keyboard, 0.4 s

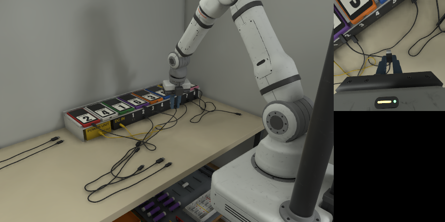R 36 509 1135, -6 98 17, 96 1 27, 15. Base. Camera 600, 0 43 90, 100 0 0

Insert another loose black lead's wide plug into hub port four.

> a11 f29 w54 q15 x15
